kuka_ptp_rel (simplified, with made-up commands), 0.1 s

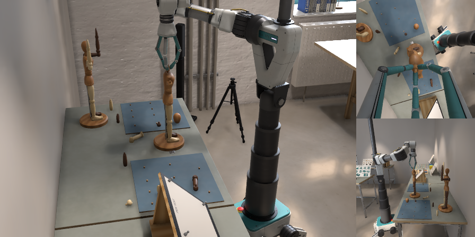R joints 104 58 -78 128 111 -104 -37, 436 -219 389, 0 0 -100, -34 94 0, 12, tips 0 -13 199, 11 6 199, -11 5 199. Torso joints 488. Base. Camera 1297 1287 1050, -46 -76 -47, -85 52 0

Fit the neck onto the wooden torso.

PTP_REL {A1 -0.27, A2 0.11, A3 -0.10, A4 0.23, A5 -0.28, A6 0.21, A7 0.02}
GRIP(0.0)
